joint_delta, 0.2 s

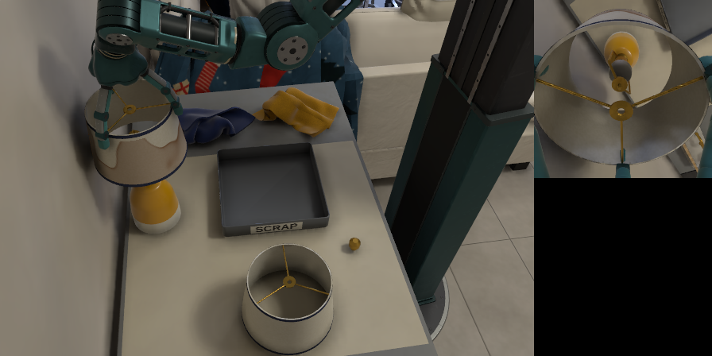R joints -1 40 74 -37 -96 -121, 608 -59 324, 1 0 -100, -37 93 0, 148, tips 0 -90 148, 76 44 150, -75 43 150. Torso joints 844. Base. Camera 544 673 921, -18 -64 -75, -96 27 0

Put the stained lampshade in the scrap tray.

R499527568490422440497t500507502i490492504m510493504 B500500500
